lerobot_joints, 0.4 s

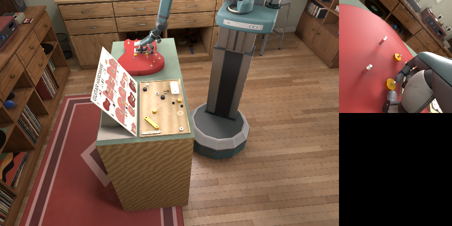R joints 76 64 102 -23 -5, 205 -538 902, -5 -2 -100, 31 -95 0, 12, tips 17 28 106, 17 66 108, 6 43 74. Torso joints 844. Base. Camera 1381 177 1728, -63 -30 -72, -41 91 -2
{"j1.pos": 76.1, "j2.pos": 63.5, "j3.pos": 102.2, "j4.pos": -22.9, "j5.pos": -5.1, "grip.pos": 12, "thumb_x.pos": 17.2, "thumb_y.pos": 27.7, "thumb_z.pos": 106.4, "index_x.pos": 17.4, "index_y.pos": 65.5, "index_z.pos": 107.9, "middle_x.pos": 5.7, "middle_y.pos": 43.5, "middle_z.pos": 73.7, "t1.pos": 844.1, "forward.pos": 0.0, "left.pos": 0.0, "turn_left.pos": 0.0}

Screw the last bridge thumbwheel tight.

{"j1.pos": 74.7, "j2.pos": 63.8, "j3.pos": 102.5, "j4.pos": -24.6, "j5.pos": -17.2, "grip.pos": 12, "thumb_x.pos": 17.2, "thumb_y.pos": 27.7, "thumb_z.pos": 106.4, "index_x.pos": 16.9, "index_y.pos": 65.2, "index_z.pos": 107.5, "middle_x.pos": 5.7, "middle_y.pos": 43.6, "middle_z.pos": 74.0, "t1.pos": 844.1, "forward.pos": -0.1, "left.pos": 0.0, "turn_left.pos": 0.0}
